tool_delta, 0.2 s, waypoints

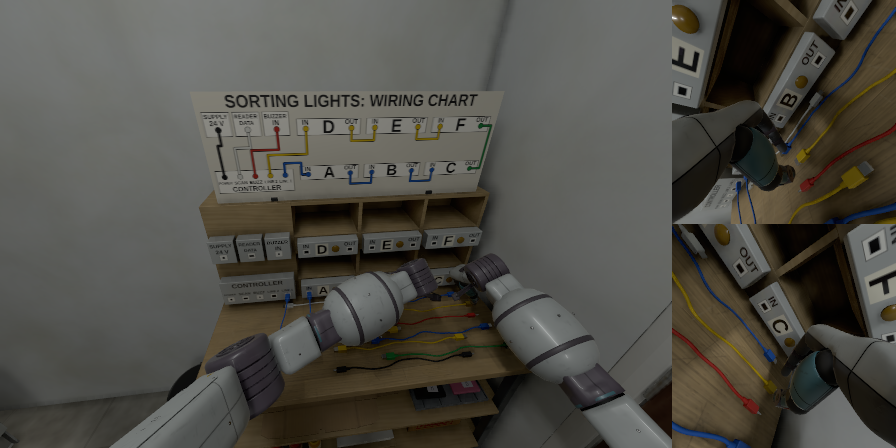R 468 639 645, 46 89 7, -16 1 99, 14, tips 21 34 153, 23 82 155, 9 54 93. L 113 638 600, -47 88 -6, 11 -1 -99, 14, tips 21 -34 153, 23 -82 155, 9 -54 92. Base. Head 0 29. Camera 695, 0 48 88, 100 0 0

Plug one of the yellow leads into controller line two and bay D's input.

R494501509501500503499t500500500i500500500m500500500 L509498500500501500499t500500500i500500500m500500500 B500500500
